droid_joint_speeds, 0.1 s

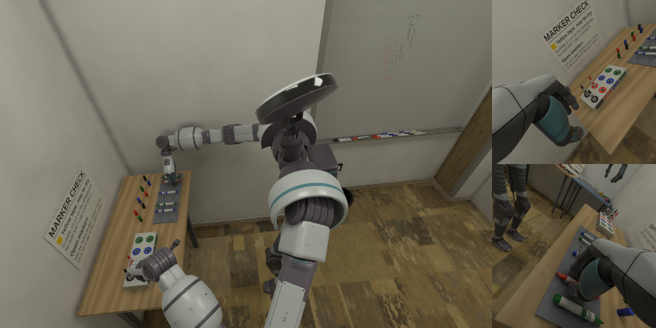R joints 45 46 -32 55 91 -89 -101, 648 -504 826, 0 0 -100, -3 100 0, 9, tips 21 46 153, 33 76 155, 9 76 154. L joints 36 53 -31 124 47 -77 28, 581 227 1045, 0 0 -100, -94 34 0, 40, tips 21 -28 153, 34 -88 154, 9 -88 154. Torso joints 567. Base. Camera 189 689 2056, -1 -72 -69, -100 6 -5

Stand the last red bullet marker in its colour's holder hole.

[-0.01, 0.04, 0.02, 0.10, 0.02, -0.03, 0.07, 1.00, 0.000, 0.000, 0.000, 0.000, 0.000, 0.000, 0.000, 0.000, 0.000, 0.00, 0.00, 0.00, 0.00, 0.00, 0.00, 0.00, 0.66, 0.000, 0.000, 0.000, 0.000, 0.000, 0.000, 0.000, 0.000, 0.000, 0.000, 0.000, 0.000, 0.00]
